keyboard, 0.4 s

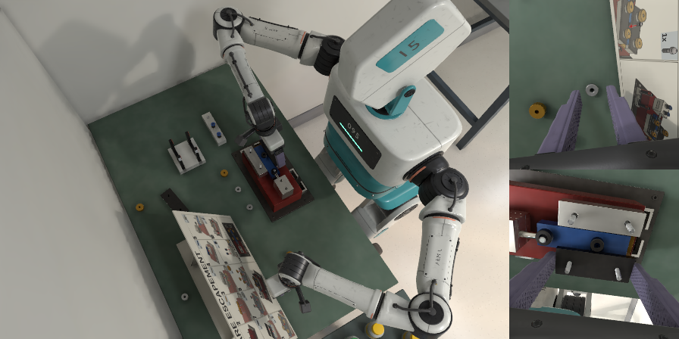R 41 1188 627, 14 99 8, -48 0 87, 104. L 80 1253 206, 0 100 0, -88 0 -47, 36. Base. Camera 2118, -1 91 42, 100 1 0

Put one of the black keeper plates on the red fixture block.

R> f1 z18
